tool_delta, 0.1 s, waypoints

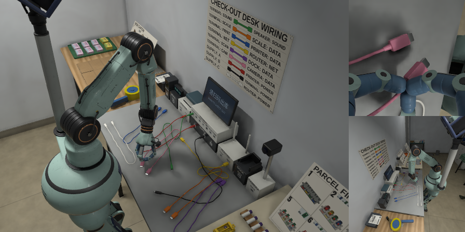R -154 1075 959, -13 87 -48, -95 -25 -18, 2, tips 0 -9 132, 7 4 129, -8 6 132. Base. Camera 1112, 0 63 77, 100 0 0

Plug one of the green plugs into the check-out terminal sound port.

R501501498500500500498t500503498i499500500m503496496 B500500500
